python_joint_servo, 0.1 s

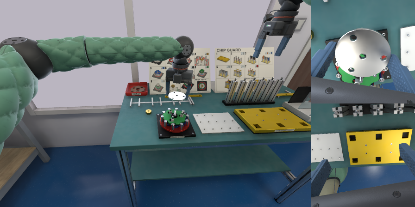R joints -3 115 16 98 117 -97 14, 613 -643 299, 0 0 -100, 0 -100 0, 110. L joints 105 5 -91 94 104 -89 54, 653 -252 123, 0 0 -100, -56 -83 0, 82. Torso joints 445. Base. Camera 147 -27 424, 82 -19 -54, -23 -97 0
right.servo_j([-0.049, 2.014, 0.273, 1.719, 2.039, -1.697, 0.251])
right.gripper.move(0.110)
left.servo_j([1.830, 0.085, -1.586, 1.633, 1.819, -1.560, 0.950])
left.gripper.move(0.082)
torso.move(0.445)
base.move(0.000, 0.000, 0.000)

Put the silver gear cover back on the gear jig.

left.servo_j([1.852, 0.126, -1.584, 1.754, 1.840, -1.542, 1.202])
left.gripper.move(0.071)
